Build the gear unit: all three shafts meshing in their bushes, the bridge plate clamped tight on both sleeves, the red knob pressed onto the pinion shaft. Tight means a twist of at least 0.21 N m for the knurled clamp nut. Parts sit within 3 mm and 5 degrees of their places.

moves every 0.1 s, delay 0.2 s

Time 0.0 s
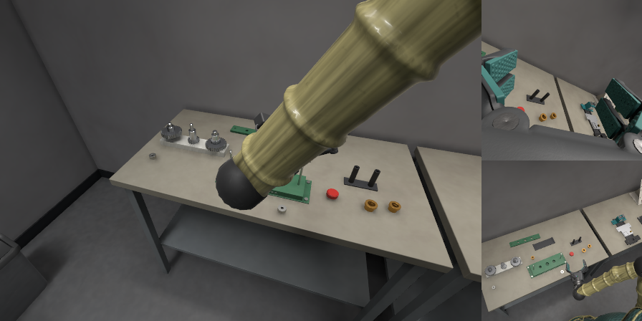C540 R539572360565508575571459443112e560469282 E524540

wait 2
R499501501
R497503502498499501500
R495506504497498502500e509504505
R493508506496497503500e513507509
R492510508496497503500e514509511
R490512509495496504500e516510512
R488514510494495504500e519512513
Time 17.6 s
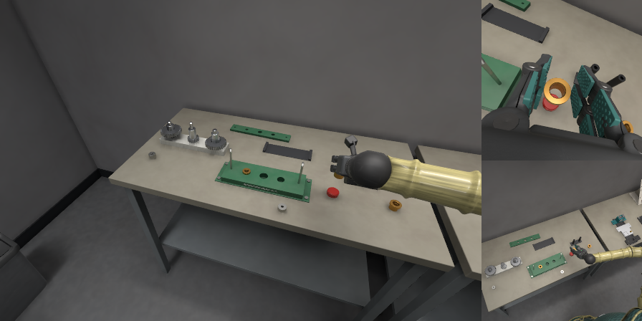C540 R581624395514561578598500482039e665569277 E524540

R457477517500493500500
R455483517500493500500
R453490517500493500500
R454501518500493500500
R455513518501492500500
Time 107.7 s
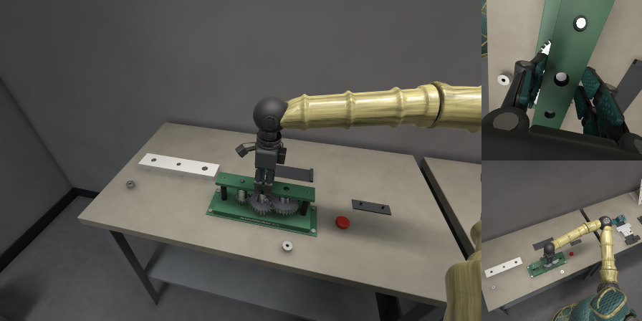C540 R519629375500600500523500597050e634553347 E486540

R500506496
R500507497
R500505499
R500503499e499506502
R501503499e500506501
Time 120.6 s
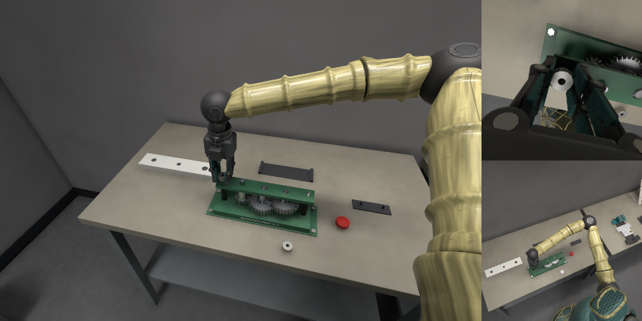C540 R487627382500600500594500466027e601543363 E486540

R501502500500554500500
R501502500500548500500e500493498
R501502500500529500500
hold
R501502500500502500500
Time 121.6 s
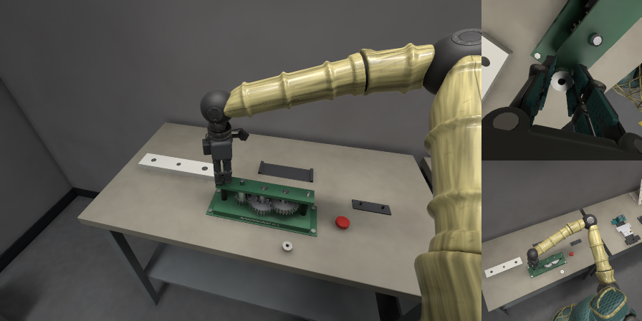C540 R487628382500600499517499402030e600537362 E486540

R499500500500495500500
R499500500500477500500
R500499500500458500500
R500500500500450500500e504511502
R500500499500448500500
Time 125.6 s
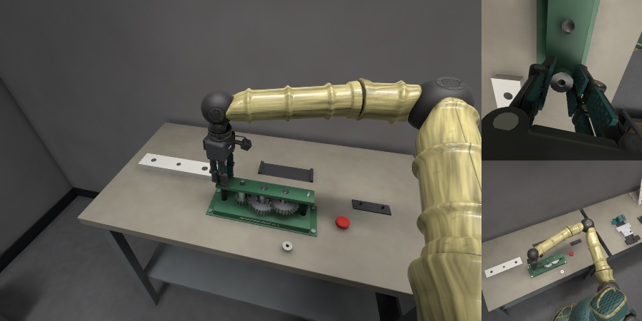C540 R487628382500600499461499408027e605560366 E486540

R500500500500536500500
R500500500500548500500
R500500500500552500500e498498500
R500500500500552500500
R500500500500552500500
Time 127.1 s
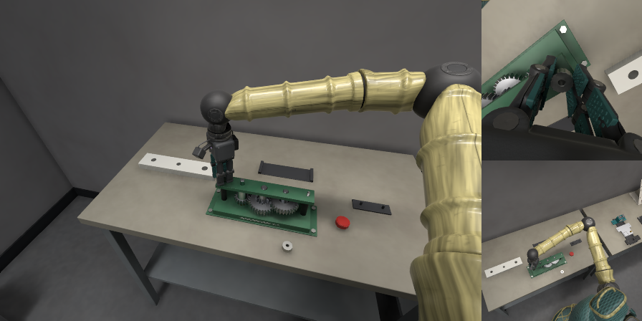C540 R487628382500600500466500594027e603552365 E486540

R501500500500552500500
R501500500500552500500e500495499
R501500500500552500500
R501500500500552500500
R501500500500552500500e500493498
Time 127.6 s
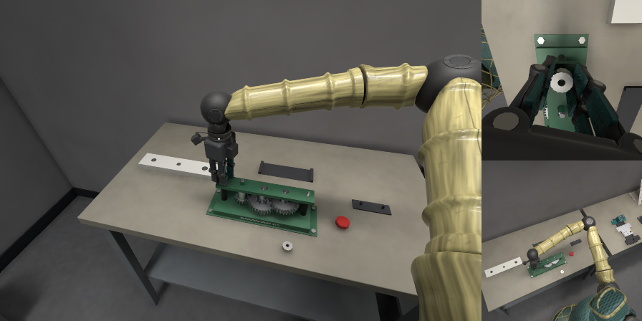C540 R487628382500600500558500581027e603549365 E486540

R501500500500552500500
R501500500500552500500
R501500500500551500500e501492498
R501500500500551500500
R501500500500552500500e500492498
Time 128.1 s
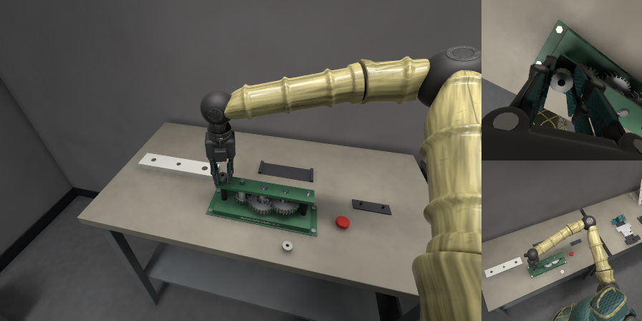C540 R487628382500600499600500498027e602544364 E486540

R501500500500552500500
R501500500500552500500e499492498
R501500500500552500500
R501500500500544500500
R501500500501524500500
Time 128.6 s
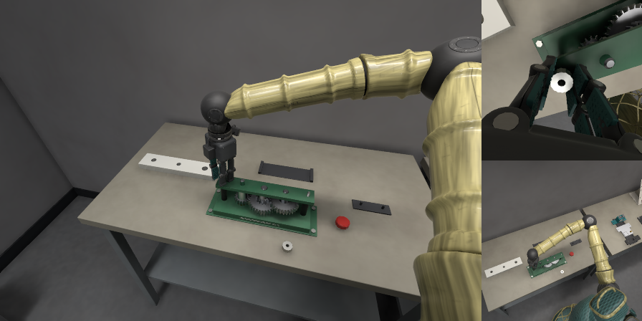C540 R487628382500600499555499417027e601540363 E486540

hold
R501500500500501500500
hold
hold
R501500500500499500513
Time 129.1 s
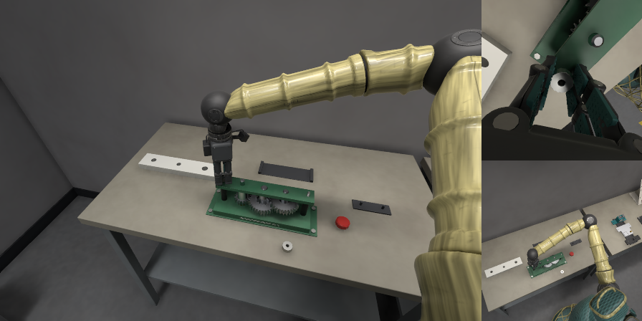C540 R487628382500600499517499401027e600538362 E486540

hold
R500499500
hold
R499499500500492500500e501504501
R499499500500472500500
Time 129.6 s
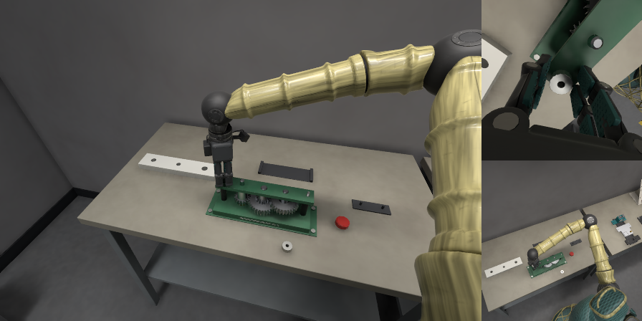C540 R487628382500600499517499402040e600538362 E486540

R500500500500456500500
R500501499501449500500e503511502
R499500499501448500500
R499500500500448500500
R500500500500448500500e502510502
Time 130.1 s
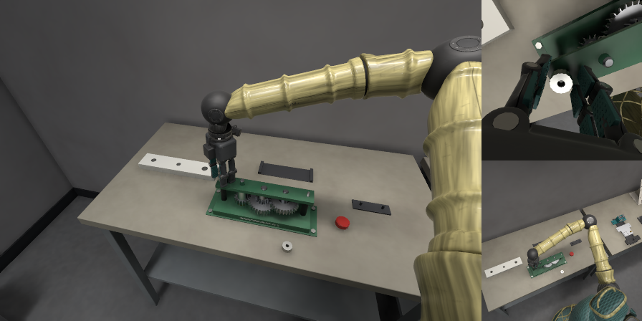C540 R487628382500600500567500426040e601541363 E486540

R500500499500448500500
R500500500500448500500
R499500500500448500500e501509502
R499500499500449500500
R500500499500449500500
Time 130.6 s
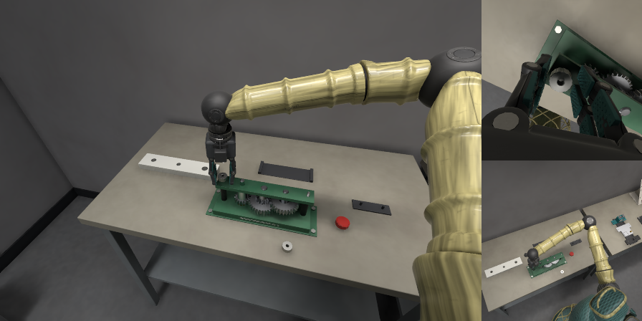C540 R487628382499600499599501514040e602545364 E486540

R500499500501448500500e502508501
R500500500501448500500
R500501500500448499500
R499499500500448500500e501507501
R499499499500448500500
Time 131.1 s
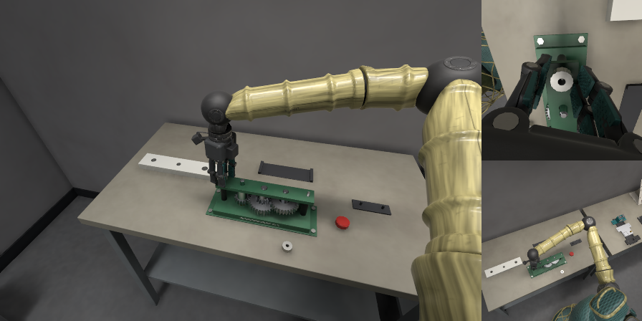C540 R487628382499600500545500589040e603550365 E486540

R500500499500448500500
R499500500500448500500e500509502
R499500500500449500500
R500500500500449500500
R500500500501448500500
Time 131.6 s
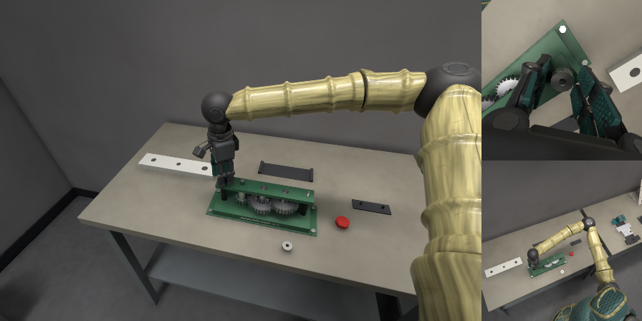C540 R487628382499600499451500587040e604553365 E486540

R499500499501448500500e500506501
R499500499500448499500
R500500500500448499500
R500500500500448500500e500507501
R500500499500448500500
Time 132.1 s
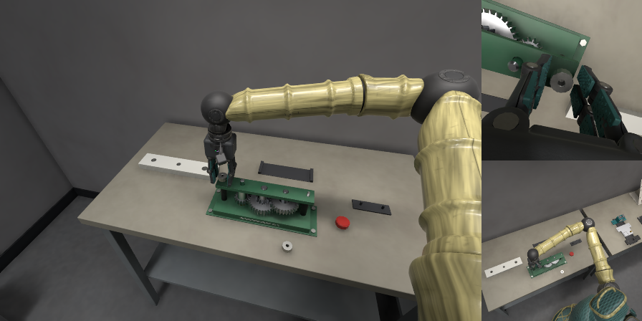C540 R487628382500600500400500510040e604556366 E486540

R500500500500449500500
R499500500500449500500e500507501
R499500500500450500500
R500500500500467500500
hold
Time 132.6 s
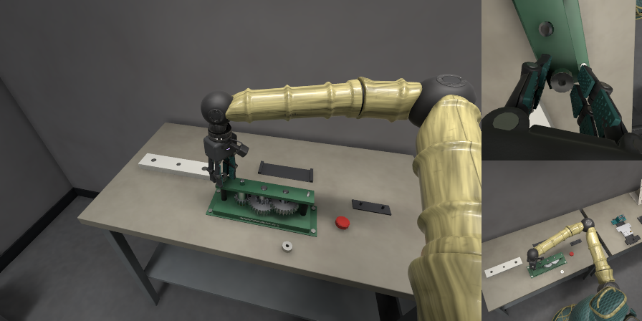C540 R487628382500600499435499424040e604559366 E486540

R500499499501498500500
hold
hold
R499500500500501500460
hold
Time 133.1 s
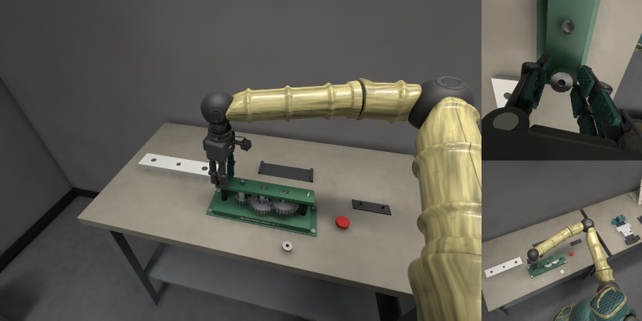C540 R487628382500600500461500408040e605560366 E486540

hold
hold
R500500500500502500500
R500500500500519500500
R500500500500539500500
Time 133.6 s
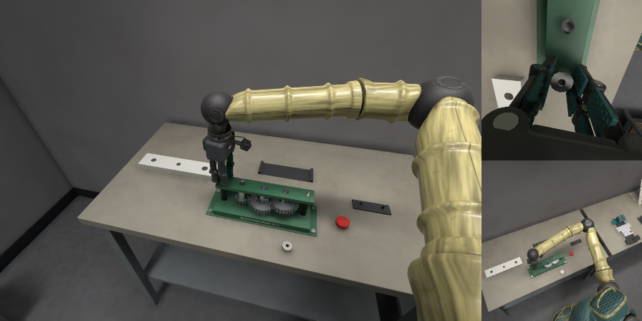C540 R487628382500600500460500408027e604560366 E486540

R500500500499550500500e499498500
R500500500499552500500
R500500500500552500500
R500500500500552500500e501495499
R500500500500552501500
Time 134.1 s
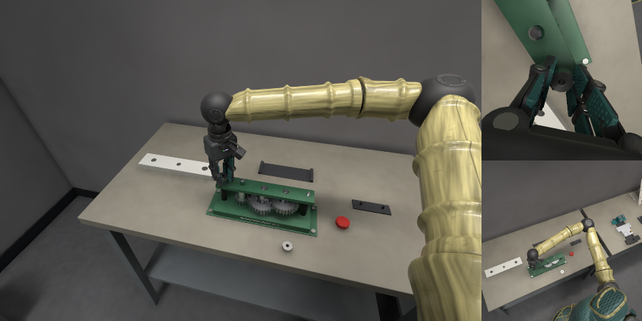C540 R487628382500600500411500454027e604558366 E486540

R500500500500552501500
R500500500500552501500e501496499
R500500500500552501500
R500500500500552501500
R500500500500552501500e500497499
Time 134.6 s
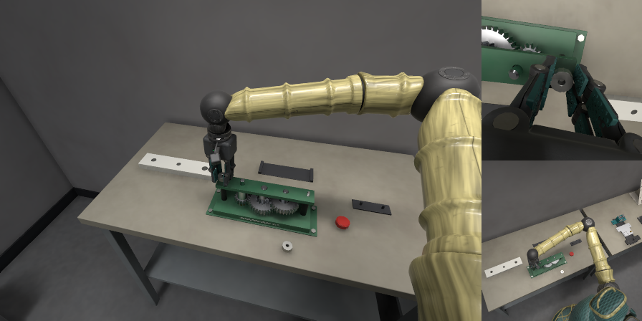C540 R487628382500600500412500547027e604555365 E486540

R500500500500552501500
R500500500500551501500
R500500500500551501500e499496499
R500500500500552500500
R500500500500552500500
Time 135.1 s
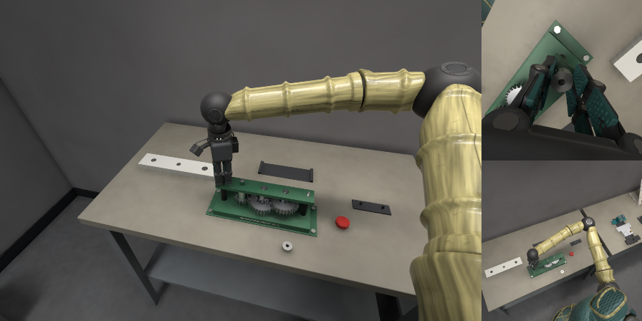C540 R487628382500600499488501599027e603552365 E486540

R500500500501552500500e500495499
R500500500501552500500
R500500500500552500500
R500500500500552500500
R500500500501552500500
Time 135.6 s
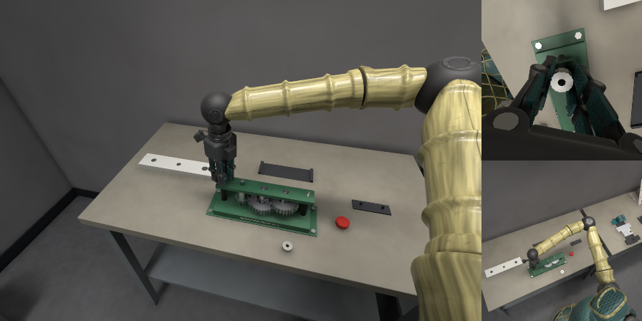C540 R487629382500600499575501566027e603549365 E486540

R501500500500552500500e500493498
R501500500500552500500
R501500500500552500500e498495499
R501500500500552500500
R501500500500552500500
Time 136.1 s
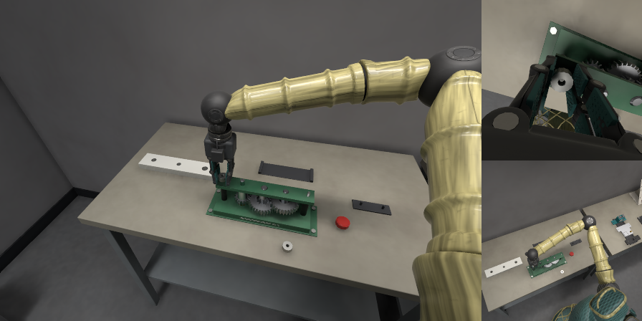C540 R487628382500600499597500475027e602544364 E486540

R501500500500552500500e498491498
R501500500500552500500
R501500500500540500500
R501500500500520500500
hold
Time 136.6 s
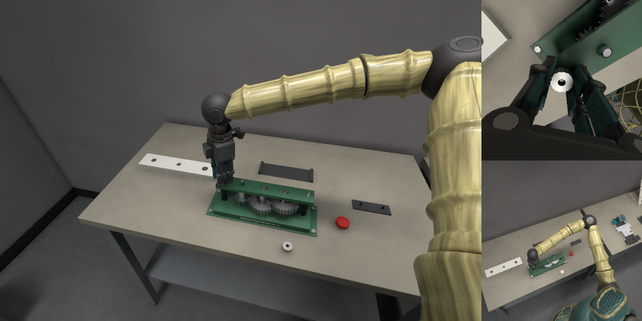C540 R487629382500600499534500406027e600540363 E486540

hold
R501500500500499500513
hold
hold
hold
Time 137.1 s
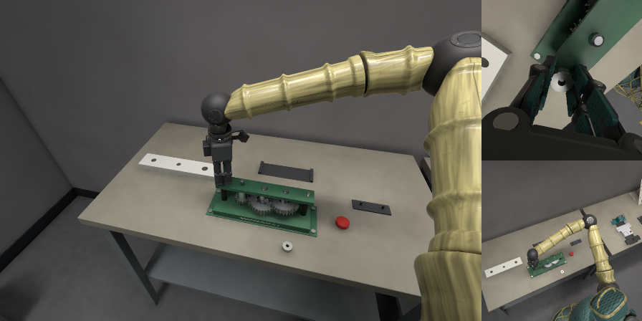C540 R487629382499600499517500401027e600538362 E486540

R499499500500496500500
R499500500500478500500e501506501
R500500500500459500500
R500500500500450500500e503511502
R499499499501449500500
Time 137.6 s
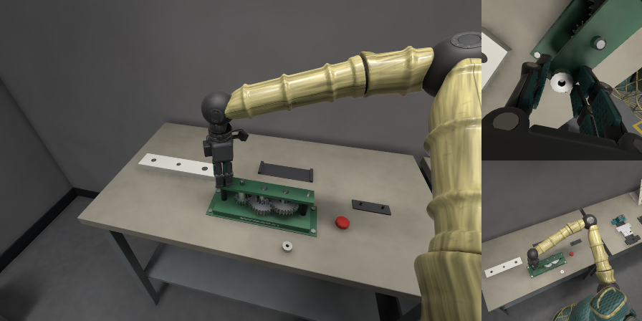C540 R487628382499600499530500405040e600539363 E486540

R499500499501448500500
R500500499500448499500e502511503
R500500500500448499500
R499501500500448500500
R499500500500448500500
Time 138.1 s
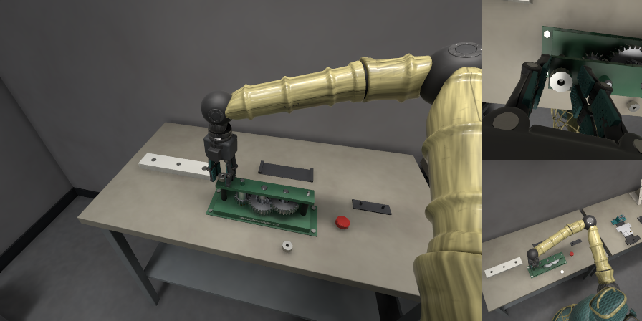C540 R487628382500600500595500470040e602544364 E486540

R500500499500449500500e503509501
R500500500500449500500
R500500500500448500500
R499500500500448500500e503507501
R499500499500448500500
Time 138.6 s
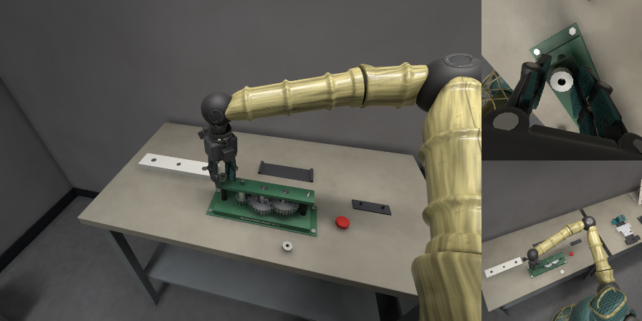C540 R487629382500600500579500561040e603548364 E486540

R500500500500448500500
R500499500500448500500e502508501
R499500499500448500500
R499500499500449500500
R499499500501449500500e500506501
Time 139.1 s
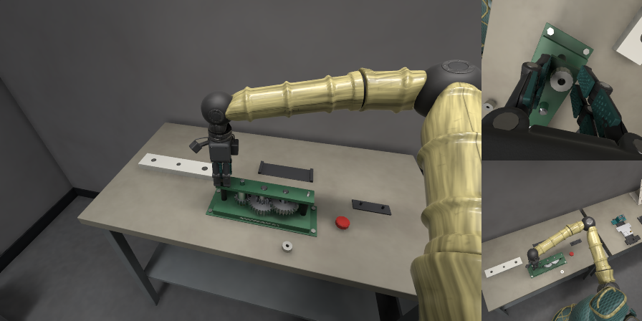C540 R487628382500600499494500600040e603552365 E486540

R500500500501448500500
R500501500500448500500
R500500500500448499500e501506501
R499499500500448499500
R499500499500448500500
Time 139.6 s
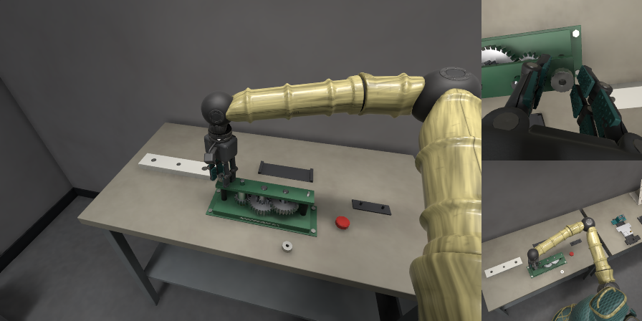C540 R487629382499600500415500552040e604555365 E486540

R500500499500448500500e500507501
R500500500500448500500
R500500500500449500500
R499500500500449500500
R499499499501448500500e499507501
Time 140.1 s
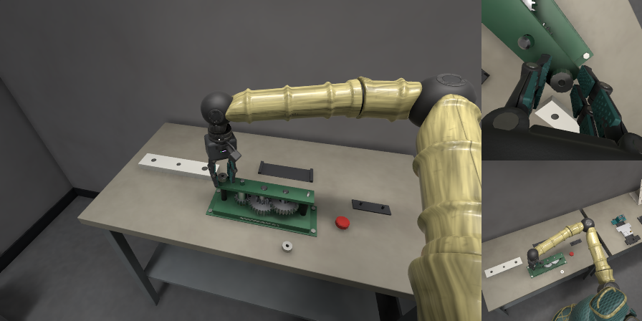C540 R487629382500600499409500458040e604558366 E486540

R500499500501461500500
R500500500500482500500
hold
hold
R500500500500501500460
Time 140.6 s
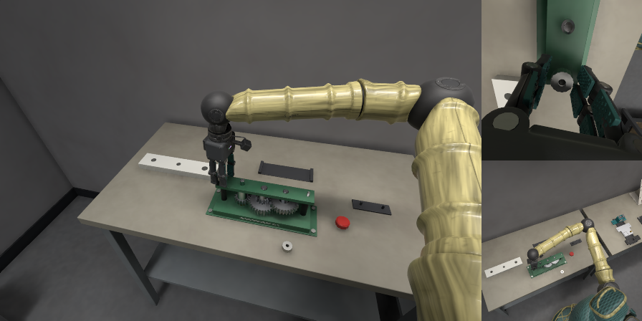C540 R487628382500600500460499408040e604560366 E486540

hold
hold
hold
hold
R500500500500513500500
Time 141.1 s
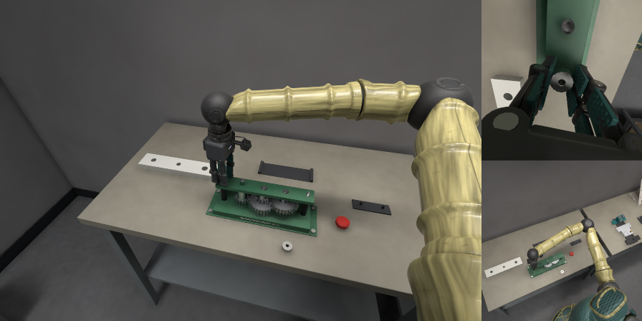C540 R487628382499600499460499408027e605560366 E486540

R500500500500534500500
R500500500500548500500
R500500500500552500500e498497500
R500500500500552500500
R500500500500552500500
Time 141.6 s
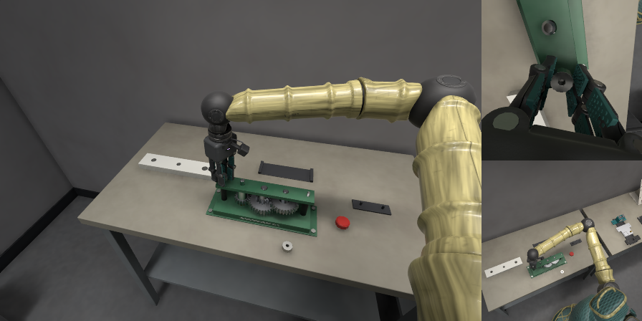C540 R487629382499600500426499433027e604558366 E486540

R500500500500552500500e498496500
R500500500500552500500
R500500500500552500500
R500500500500552500500
R500500500500552500500e501496499
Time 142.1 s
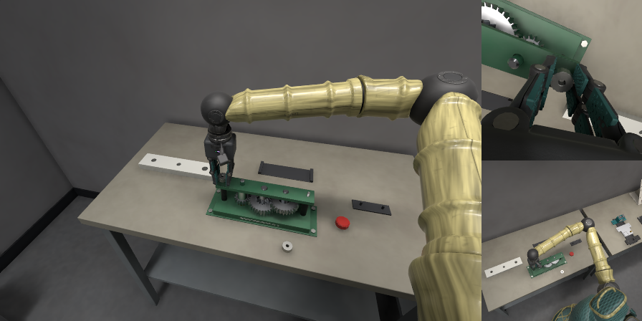C540 R487629382500600500403500523027e604556366 E486540

R500500500500552501500
R500500500500552501500
R500500500500552501500
R500500500500552500500e501496499
R500500500500551500500
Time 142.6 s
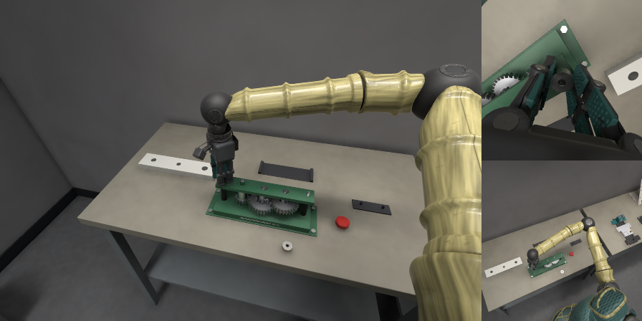C540 R487629382500600500464500593027e603553365 E486540

R500499500500551501500
R500499500500552501500e501493498
R500499500500552500500
R501499500500552500500e500495499
R500499500500552501500
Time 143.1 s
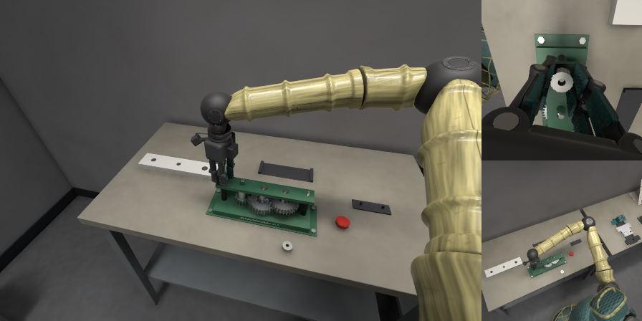C540 R487629382500600500556500583027e603549365 E486540

R501499500500552501500
R501499500500552500500
R501499500500552500500e500494498
R500499500500552500500
R501499500500552500500
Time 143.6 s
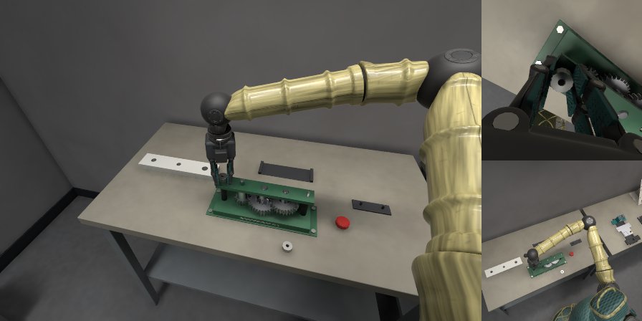C540 R487629382500600499600500500027e602545364 E486540

R501499500500552500500e499491498
R501499500500552500500
R501499500500552500500
R501499500500546500500e499493498
R501499500500526500500
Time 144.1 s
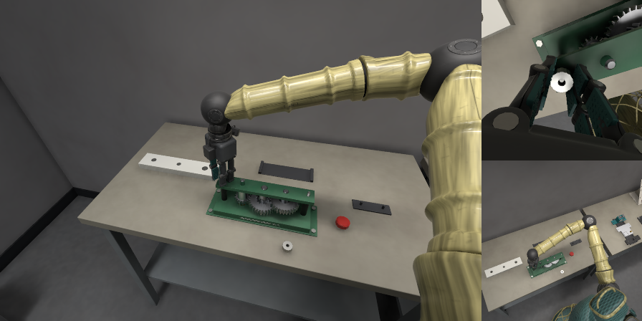C540 R487629382500600499557499418027e601541363 E486540

R501499500500508500500
hold
hold
R501499500500500500513
hold
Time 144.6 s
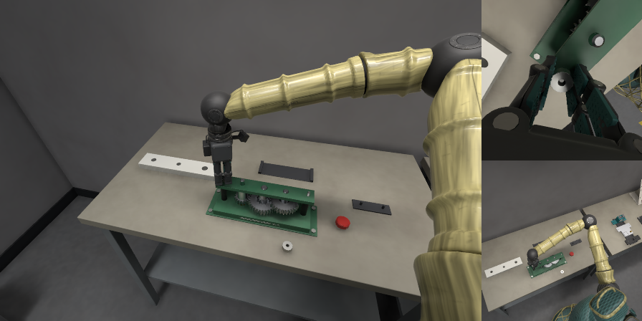C540 R487629382500600499517499401027e600539363 E486540

hold
hold
R499500500500493500500
R499500500501474500500
R500500500501458500500
